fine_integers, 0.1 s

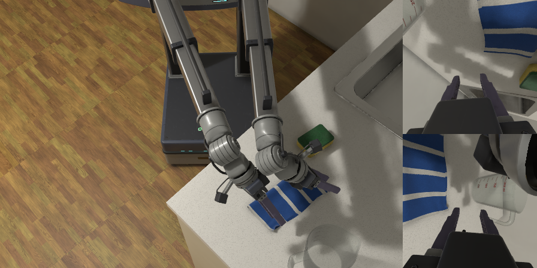R 920 230 1009, 44 54 -71, 64 36 67, 40. L 826 376 1008, -6 69 -72, -83 -44 -35, 40. Camera 1328 132 2144, -50 -8 -86, -3 100 -8
91978,22960,100943,12765,24598,11059,4039,82632,37605,100806,-21701,11204,5282,3988

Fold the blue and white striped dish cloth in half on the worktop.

91994,22904,103890,12740,24542,11169,4039,82640,37614,103743,-21615,11159,5339,3987
